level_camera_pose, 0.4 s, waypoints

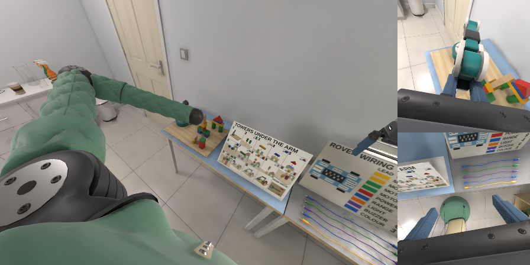R 571 357 241, 0 100 0, 84 0 -55, 110. L -73 544 704, -25 59 76, 95 0 32, 22. Base. Head 33 44. Camera 1514, 0 70 72, 100 0 0
R643589310500600500584500445110 L482636426475559576595500532022 B500500500 E500500

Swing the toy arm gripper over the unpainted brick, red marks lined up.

L500636437450560563578500562009
